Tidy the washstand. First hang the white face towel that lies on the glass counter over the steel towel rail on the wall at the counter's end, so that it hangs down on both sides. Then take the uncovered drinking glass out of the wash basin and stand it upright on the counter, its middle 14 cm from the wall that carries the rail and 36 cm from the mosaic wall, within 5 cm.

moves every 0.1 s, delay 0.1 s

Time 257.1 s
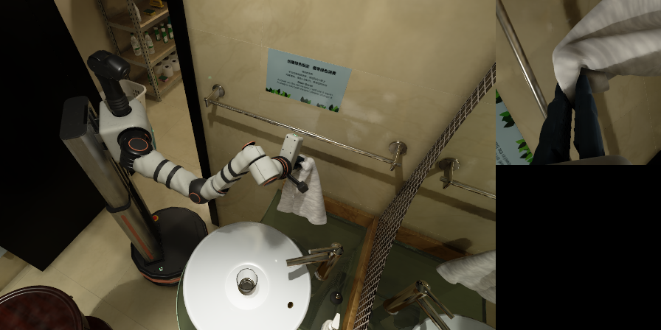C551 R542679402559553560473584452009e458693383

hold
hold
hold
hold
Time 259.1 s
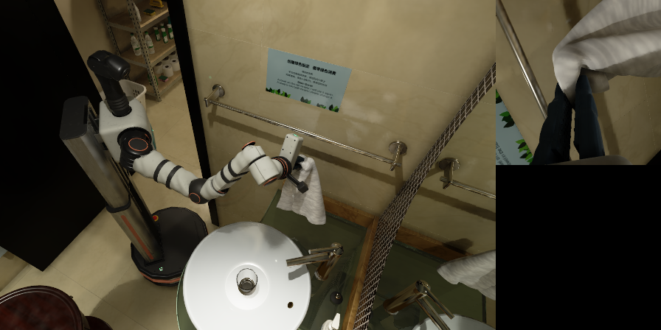C551 R542679402559553560473584452009e458693383

hold
hold
hold
hold
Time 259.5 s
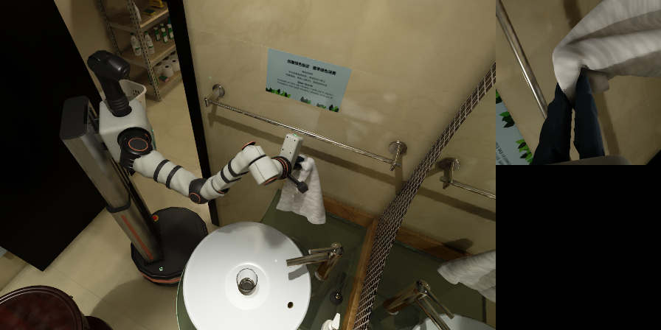C551 R542679402559553560473584452009e458693383

hold
hold
hold
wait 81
R498497501
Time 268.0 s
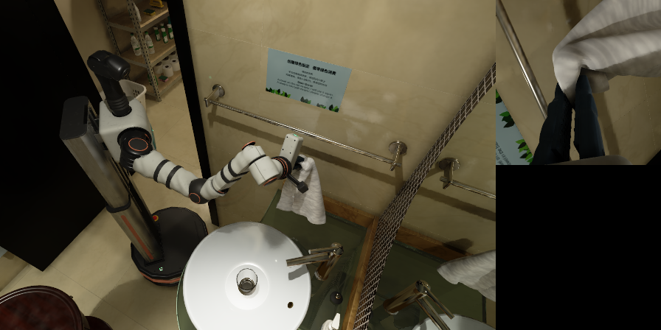C551 R542679402559553560473584452009e458693383

R498492501e499494498
R498484501e498486497
R498477501e499479498
R498473501e501476500
